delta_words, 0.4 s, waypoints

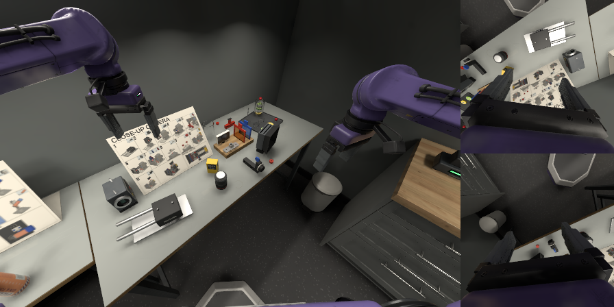R 303 337 304, 0 100 0, -92 0 -38, 94. L -261 265 347, 0 100 0, -100 0 -4, 94. Base. Camera 1537, 0 71 70, 100 0 0

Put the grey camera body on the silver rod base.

R right 0 tipaway 0 L right 0 tipaway 0 B500500610
